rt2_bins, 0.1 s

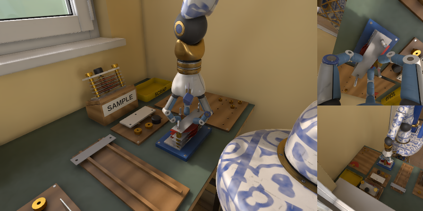R 364 -37 67, 0 0 -100, 100 0 0, 38, tips 0 -28 132, 22 15 131, -22 15 132. Base. Camera 149 348 365, 56 -67 -49, -78 -62 -5

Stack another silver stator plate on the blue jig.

0 128 128 125 128 128 128 191 128 128 128 128 128 128 128 128 128 128 128 128
